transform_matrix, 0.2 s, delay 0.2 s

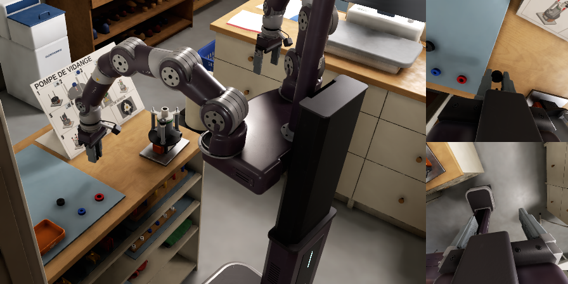R 278 -306 310, 0 0 -100, 0 -100 0, 94. L 518 301 84, 0 0 -100, 35 -94 0, 25. Base. Camera -576 998 1159, 50 -61 -62, -74 -67 6
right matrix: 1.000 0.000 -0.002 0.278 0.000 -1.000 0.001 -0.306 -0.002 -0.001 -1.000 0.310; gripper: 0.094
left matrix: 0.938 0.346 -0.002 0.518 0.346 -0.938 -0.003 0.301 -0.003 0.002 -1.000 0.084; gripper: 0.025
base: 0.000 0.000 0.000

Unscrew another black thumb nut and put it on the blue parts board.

right matrix: 1.000 0.000 -0.001 0.278 0.000 -1.000 0.001 -0.306 -0.001 -0.001 -1.000 0.310
left matrix: 0.999 0.053 -0.002 0.520 0.053 -0.999 0.000 0.338 -0.002 0.000 -1.000 0.065; gripper: 0.000
